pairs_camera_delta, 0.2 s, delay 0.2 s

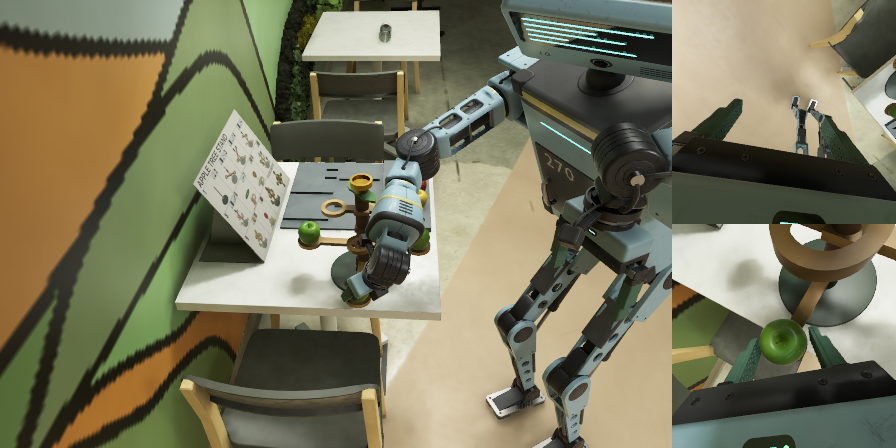R 54 160 1327, -27 36 89, 83 -38 40, 67. L 362 86 789, 5 79 62, -39 -55 74, 110. Base. Camera 1749, -5 -79 -61

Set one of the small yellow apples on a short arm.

R: position x=+15 y=-39 z=-48 rotation rx=-3.4 ry=-2.9 rz=-5.6 grip=+5
